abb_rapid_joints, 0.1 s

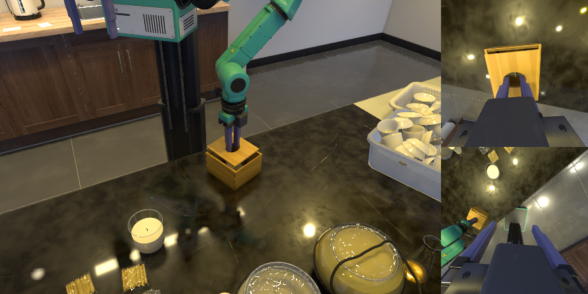R joints 124 9 -98 70 -58 99 -119, 387 54 467, 0 0 -100, 0 -100 0, 80. L joints -1 107 -53 140 59 -46 116, 239 332 102, -7 -1 -100, 88 -47 -6, 22. Torso joints 941. Camera 951 527 673, -75 -25 -62, -31 95 0
T_ROB_R: MoveAbsJ [123.7,9.0,-98.3,70.5,-57.7,98.6,-118.5], vmax, fine, tool0;
T_ROB_R: g_MoveTo 80.0;
T_ROB_L: MoveAbsJ [-1.2,106.5,-53.2,139.7,58.6,-45.5,116.2], vmax, fine, tool0;
T_ROB_L: g_MoveTo 22.2;
Set_torso [940.7];

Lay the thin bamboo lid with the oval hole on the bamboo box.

T_ROB_L: MoveAbsJ [-1.6,105.5,-53.1,138.5,59.3,-45.6,115.1], vmax, fine, tool0;
T_ROB_L: g_MoveTo 28.0;
